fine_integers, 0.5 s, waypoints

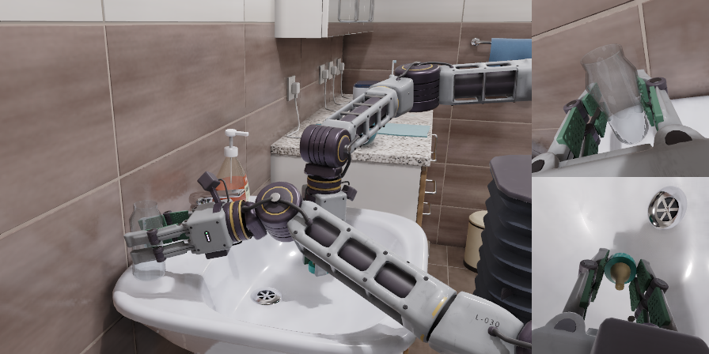R 538 141 801, 0 0 -100, 65 -76 0, 42. L 781 369 910, 95 18 -25, 19 -98 1, 48. Camera 365 999 1246, 30 -90 -30, -95 -32 0
53802,14076,80051,29481,10781,46,4176,78129,36912,90961,-23888,-2381,-18486,4832

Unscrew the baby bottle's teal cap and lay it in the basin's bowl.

53683,14111,76454,29484,10784,38,2750,79395,37202,89924,-23891,-2372,-18489,3000
